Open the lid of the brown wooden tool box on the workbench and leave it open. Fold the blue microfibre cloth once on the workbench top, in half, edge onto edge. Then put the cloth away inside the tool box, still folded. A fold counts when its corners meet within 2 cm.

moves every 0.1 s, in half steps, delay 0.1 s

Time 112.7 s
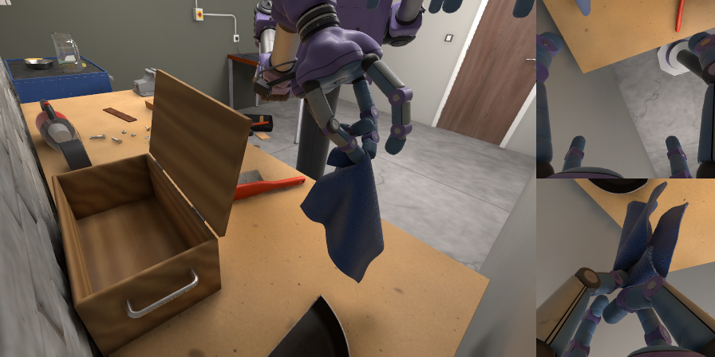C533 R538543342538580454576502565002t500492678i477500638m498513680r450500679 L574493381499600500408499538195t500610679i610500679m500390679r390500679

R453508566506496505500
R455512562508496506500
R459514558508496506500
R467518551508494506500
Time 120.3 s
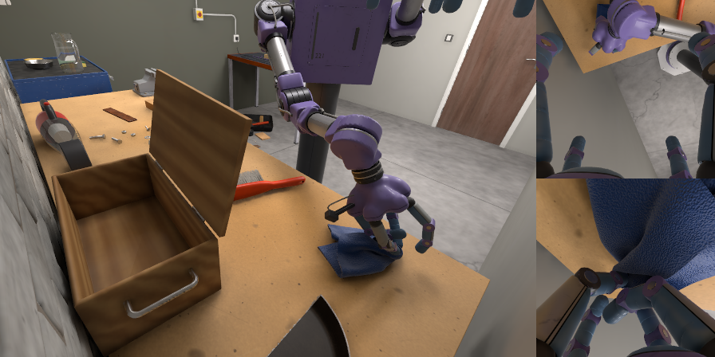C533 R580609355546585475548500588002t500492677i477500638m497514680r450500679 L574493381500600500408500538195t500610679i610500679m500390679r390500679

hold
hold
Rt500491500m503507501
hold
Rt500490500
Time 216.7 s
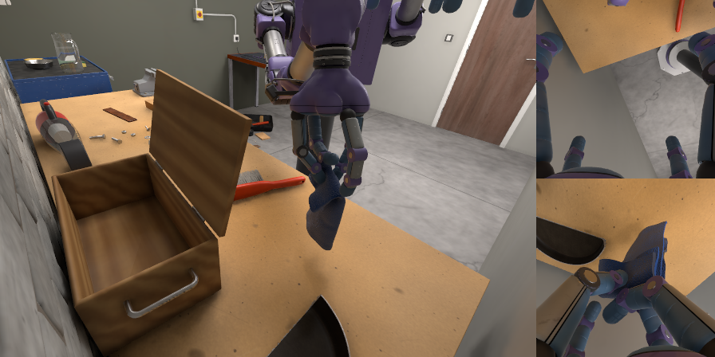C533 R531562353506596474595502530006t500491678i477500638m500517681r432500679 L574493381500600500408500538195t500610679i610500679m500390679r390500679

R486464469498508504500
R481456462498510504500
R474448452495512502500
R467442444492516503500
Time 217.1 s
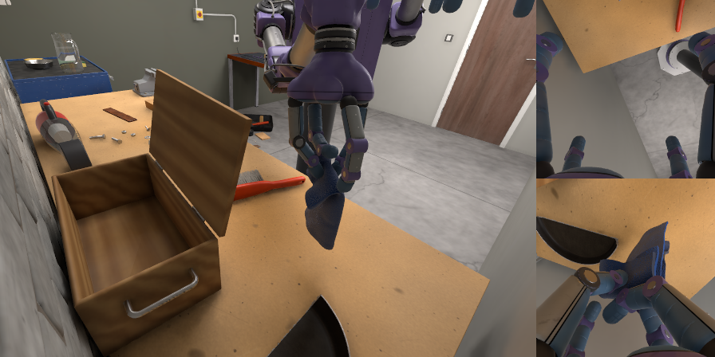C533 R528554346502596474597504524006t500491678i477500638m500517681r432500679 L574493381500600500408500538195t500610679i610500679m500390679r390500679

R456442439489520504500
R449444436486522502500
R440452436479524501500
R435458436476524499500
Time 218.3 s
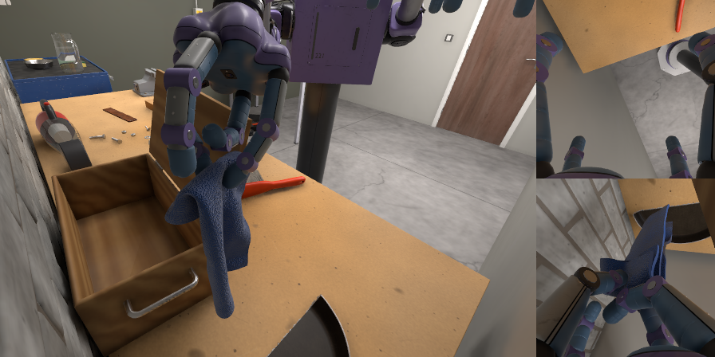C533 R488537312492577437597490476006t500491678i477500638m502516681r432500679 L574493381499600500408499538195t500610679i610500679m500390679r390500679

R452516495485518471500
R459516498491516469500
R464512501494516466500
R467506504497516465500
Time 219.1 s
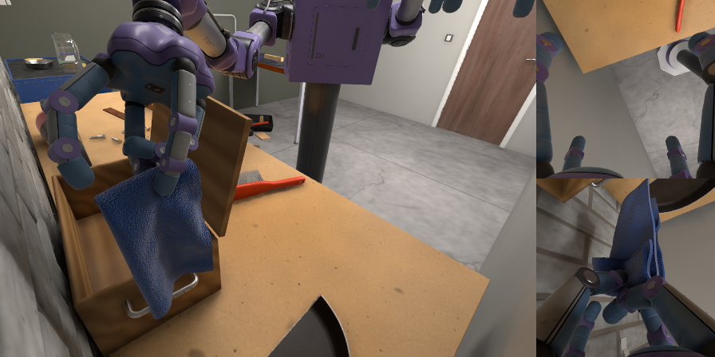C533 R471539311510571430573446457006t500491678i477500638m503516681r432500679 L574493381499600500408499538195t500610679i610500679m500390679r390500679

R451488523501508465500
R444484529499508464500
R434482541499508466500
R425480555496506467500
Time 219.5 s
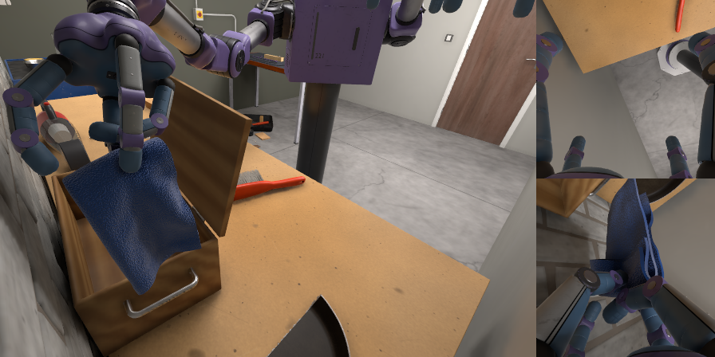C533 R461536317523566429553430452006t500491678i477500638m503517681r432500679 L574493381499600500408499538195t500610679i610500679m500390679r390500679

R422492565491504472500
R427506569487502476500
R441532567485500480500
R456552563484498481500
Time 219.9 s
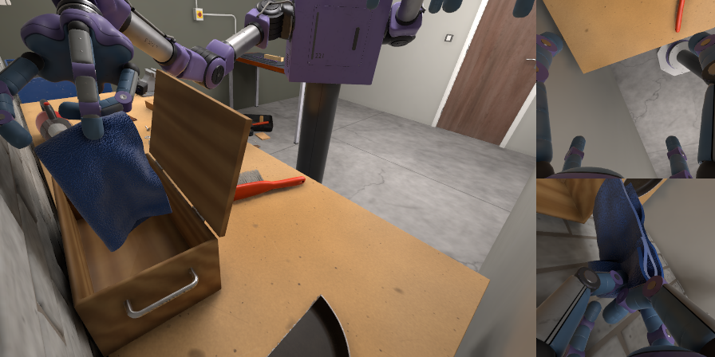C533 R446535330532556424537418456006t500491677i477500638m503517681r432500679 L574493381499600500408499538195t500610679i610500679m500390679r390500679

R473574551487496485500
R484584537490496489500
R492582521
R496570509498498499500
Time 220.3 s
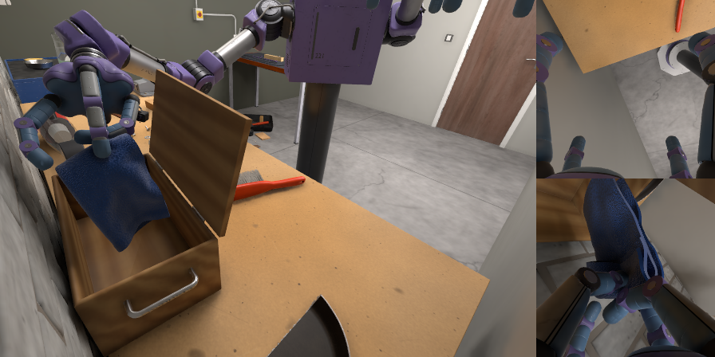C533 R441551340538547420530412463005t500492677i477500638m503517681r432500679 L574493381499600500408499538195t500610679i610500679m500390679r390500679

R498554504
R499542502500498500500
R497524501
hold
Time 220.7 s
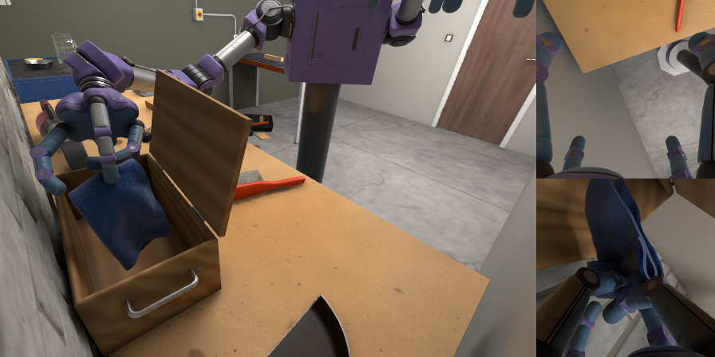C533 R440561340539546420530412463005t500492677i477500638m503517681r432500679 L574493381500600500408499538195t500610679i610500679m500390679r390500679

R500500500
hold
hold
hold
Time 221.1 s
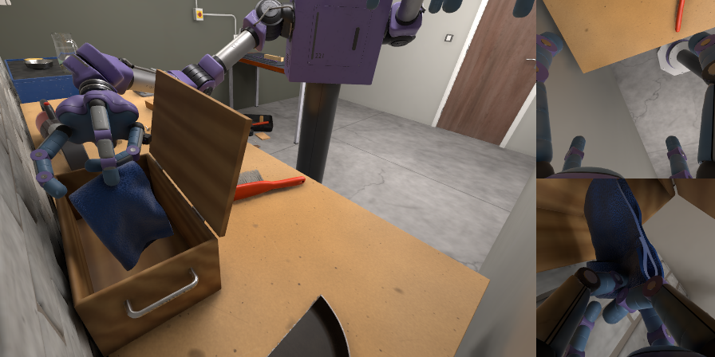C533 R440562340539547420531412463005t500492677i477500638m503517681r432500679 L574493381500600500408500539195t500610679i610500679m500390679r390500679

hold
hold
hold
hold
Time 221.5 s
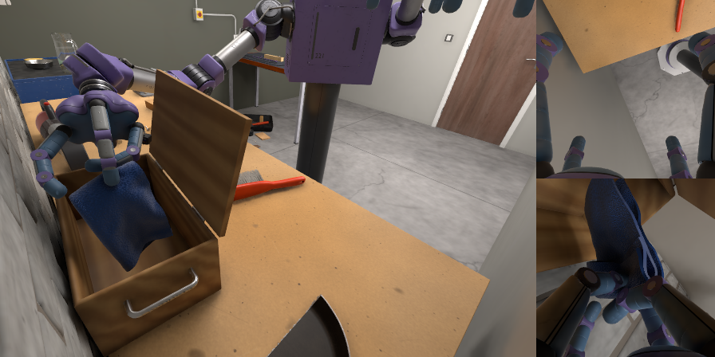C533 R440562340539547421531412463005t500492677i477500638m503517681r432500679 L574493381500600500408500538195t500610679i610500679m500390679r390500679

hold
hold
hold
hold
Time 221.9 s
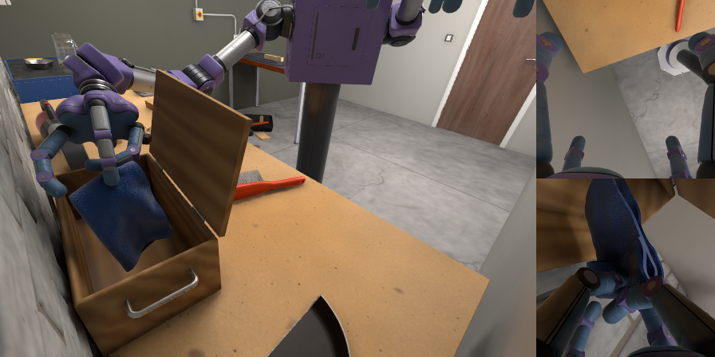C533 R440561340539547421531412463005t500492677i477500638m503517681r432500679 L574493381500600500408500538195t500610679i610500679m500390679r390500679

hold
hold
hold
hold
R498514499502500501500
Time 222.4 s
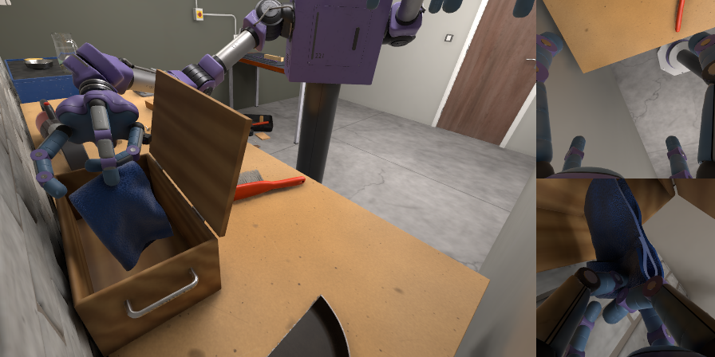C533 R440561340539547421531412463005t500492677i477500638m503517681r432500679 L574493381500600500408500538195t500610679i610500679m500390679r390500679

R495528497
R490542497503500504500
R486552502506500505500
R483552512515500510500
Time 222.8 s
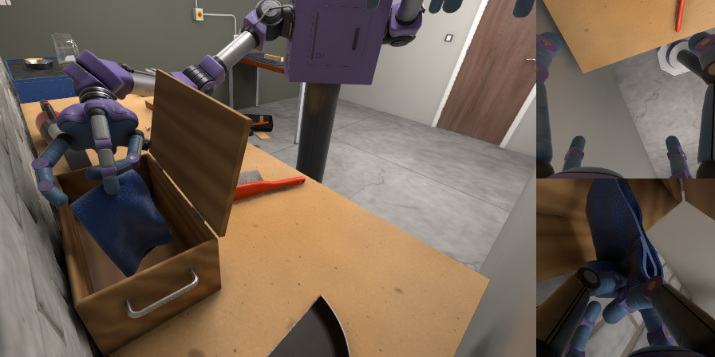C533 R439567340538548421532413462006t500492677i477500638m503517681r432500679 L574493381500600500408500538195t500610679i610500679m500390679r390500679

R482546523522498515500
R484530532524494518500
R485520540525492521500
R486514542527492522500
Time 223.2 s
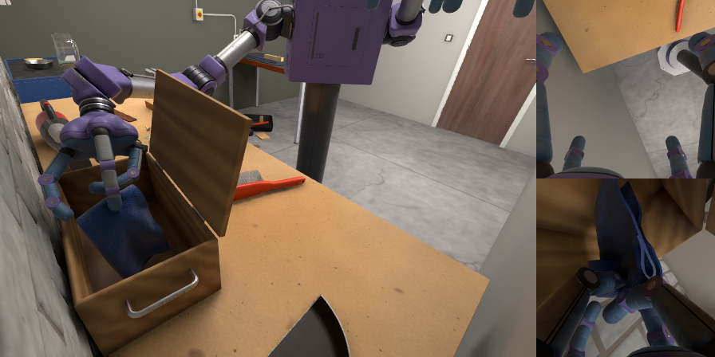C533 R436577345535562429541422452006t500491678i477500638m503517681r432500679 L574493381500600500408500538195t500610679i610500679m500390679r390500679

R485514546528492520500
R482518547529492518500
R478526547529492518500
R476534546527492517500
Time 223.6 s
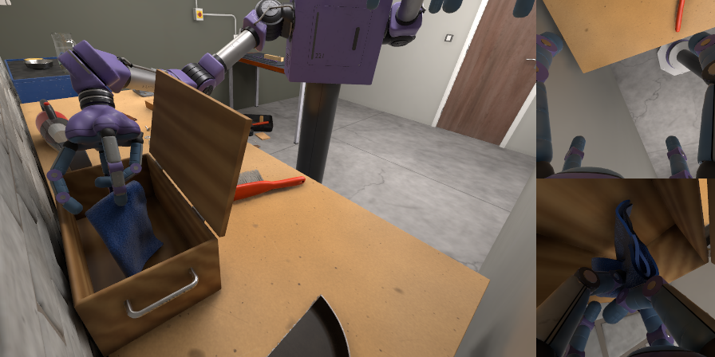C533 R432581355528578444554439442006t500490678i477500638m503516681r432500679 L574493381500600500408500538195t500610679i610500679m500390679r390500679

R477540544524490516500
R481542540519488516500
R486542533515486514500
R493538523509488509500
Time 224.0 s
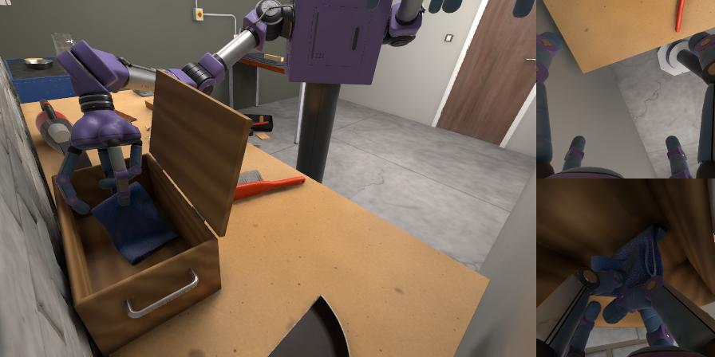C533 R427589364521589459565456437006t500490678i477500638m502516681r432500679 L574493381500600500408500538195t500610679i610500679m500390679r390500679

R498532514506490505500
R501518507
hold
hold
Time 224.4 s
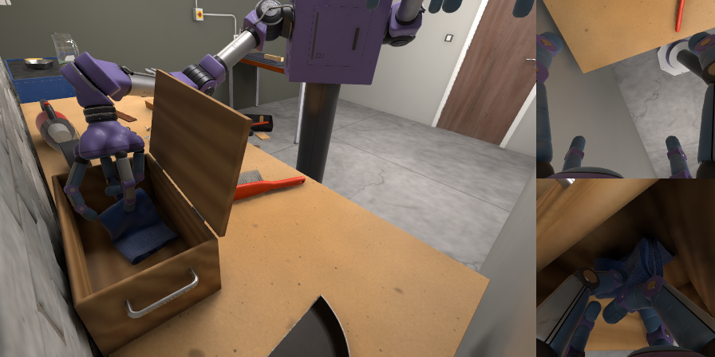C533 R426596368519592465571463440006t500490678i477500638m502515681r432500679 L574493381500600500408500538195t500610679i610500679m500390679r390500679

R500500500
hold
hold
R500500500500498500500
Rt500504498
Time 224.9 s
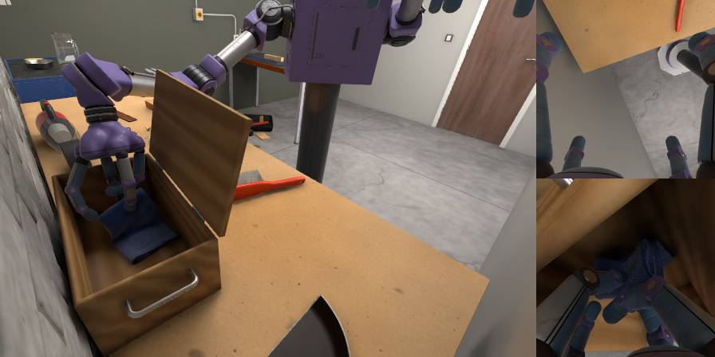C533 R426596368519592465571463440006t500490678i477500638m502515681r432500679 L574493381500600500408500538195t500610679i610500679m500390679r390500679

Rt500491500
hold
Rt500491500
Rt500491499
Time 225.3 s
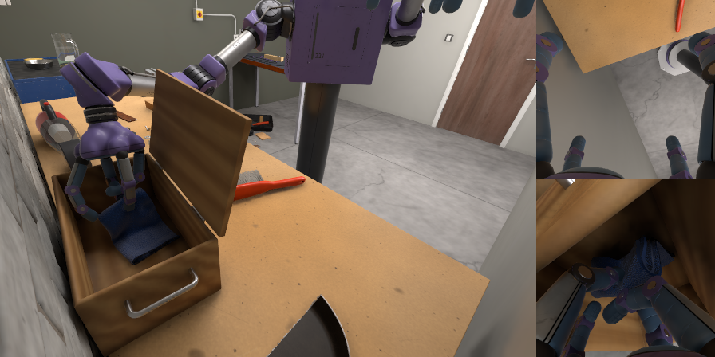C533 R426596368519592466571463441009t500482679i477500638m501510678r432500679 L574493381500600500408500538195t500610679i610500679m500390679r390500679

Rt500490499
Rt500488500
hold
hold
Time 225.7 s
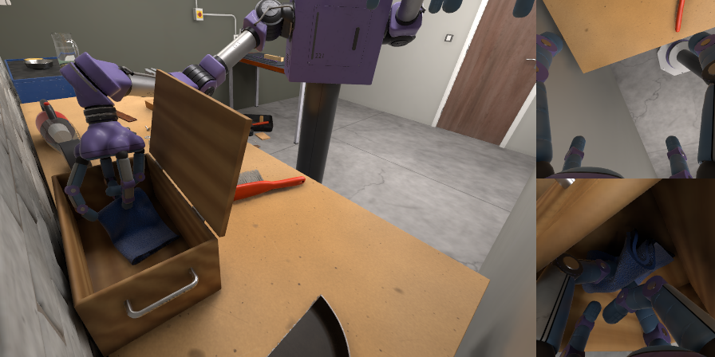C533 R426596368519592466571463441015t500470678i477500638m500504675r432500679 L574493381500600500408500538195t500610679i610500679m500390679r390500679

hold
hold
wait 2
R500496500
R501478498
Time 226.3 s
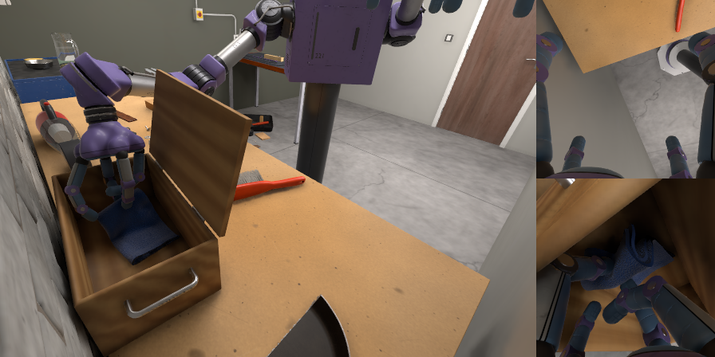C533 R426596368519592466571463441019t500465679i477500638m500504675r432500679 L574493381500600500408500538195t500610679i610500679m500390679r390500679

R501456498
R501436498
R500424500499502502500
R489416504498506508500
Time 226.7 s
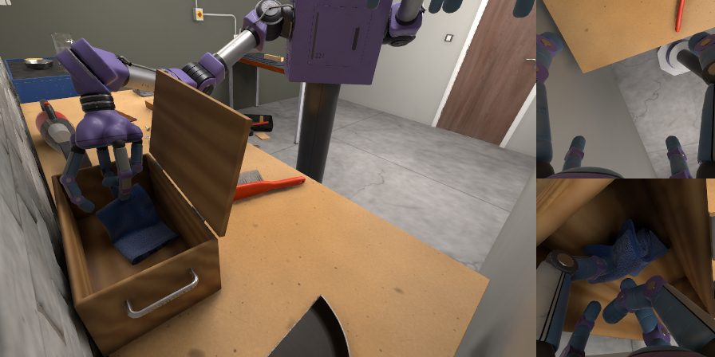C533 R426588368519592465571463441019t500465679i477500638m500504674r432500679 L574493381500600500408500538195t500610679i610500679m500390679r390500679

R480416510498510514500
R478422514498512517500
R482432514500512513500
R485446513502512510500
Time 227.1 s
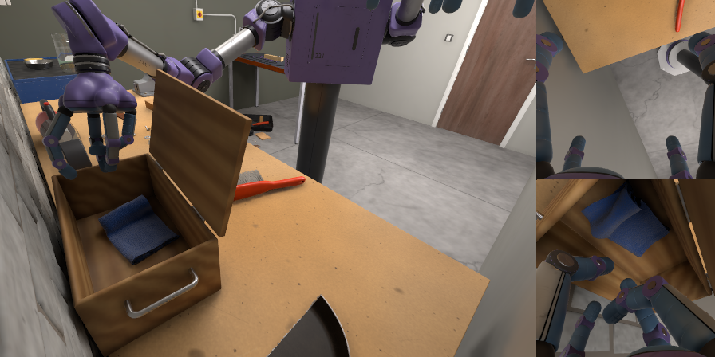C533 R422570370508592463570468436019t500465679i477500638m500503674r432500679 L574493381500600500408499539195t500610679i610500679m500390679r390500679

R486460511503510508500
R490478506502506505500
hold
hold
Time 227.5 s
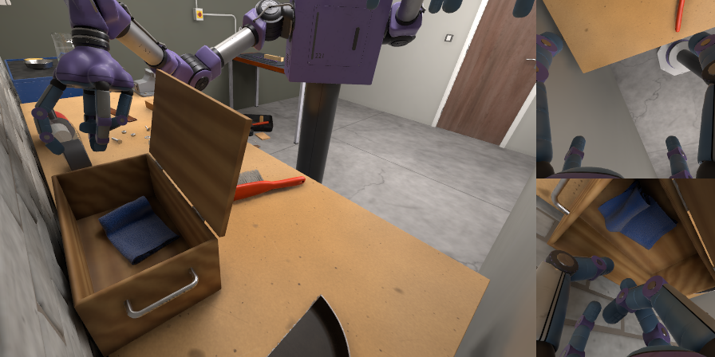C533 R419561372500593463567473431019t500465679i477500638m500503674r432500679 L574493381500600500408500538195t500610679i610500679m500390679r390500679

hold
hold
R500502500500506496500
R498504499500514491500
R496508498500522487500
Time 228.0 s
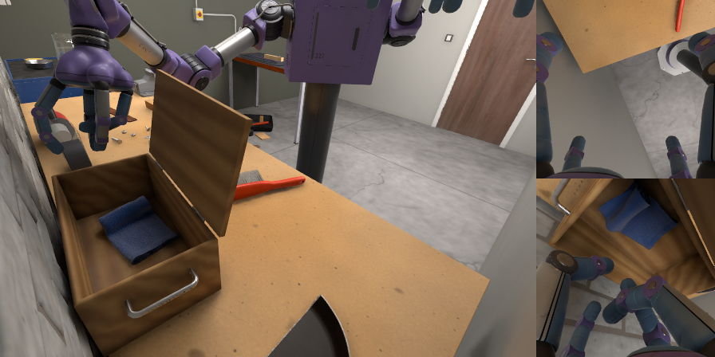C533 R419561372501593463566472430019t500465679i477500638m500503674r432500679 L574493381500600500408500538195t500610679i610500679m500390679r390500679

R495508496502526483500
R495510496501528480500
R495508496501528479500
R495508497501530479500
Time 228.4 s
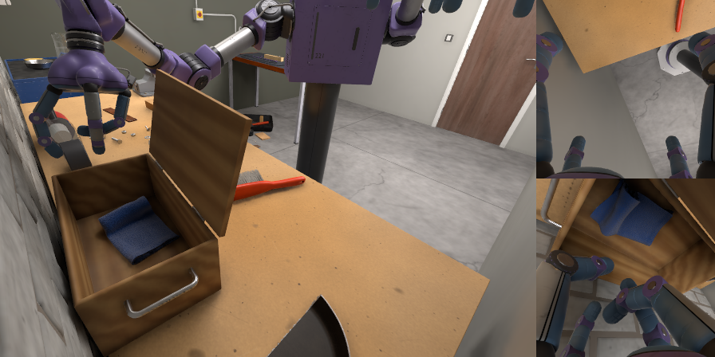C533 R419563371505593463548465420019t500465679i477500638m500503674r432500679 L574493381500600500408500538195t500610679i610500679m500390679r390500679

R495506497501530479500
R495508497501530479500
R495508496502528481500
R495508497502528481500
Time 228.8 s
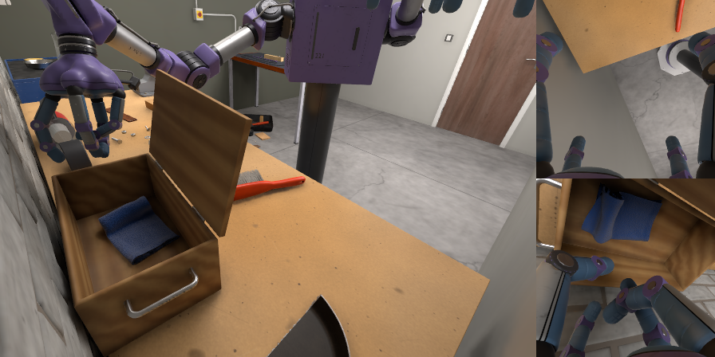C533 R418565371512592462523461411019t500465679i477500638m500503674r432500679 L574493381500600500408500538195t500610679i610500679m500390679r390500679

R495506497503530479500
R492506498503530479500
R495506497503528479500
R495506497503528479500
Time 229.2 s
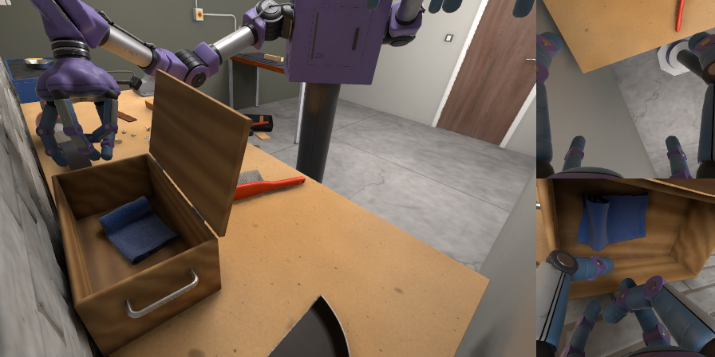C533 R417566370517591462498461408019t500465679i477500638m500503674r432500679 L574493381500600500408500538195t500610679i610500679m500390679r390500679

R493506497503530479500
R493504497505530480500
R495504497505526480500
R496502498503522484500
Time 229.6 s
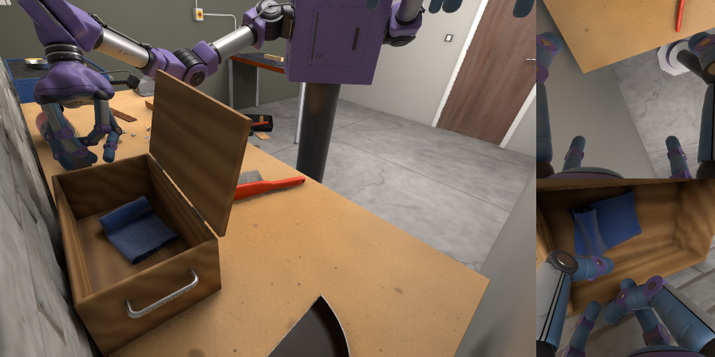C533 R416567369522589460472467410019t500465679i477500638m500503674r432500679 L574493381500600500408500538195t500610679i610500679m500390679r390500679

R496504498503516488500
R498502499501508494500
hold
hold
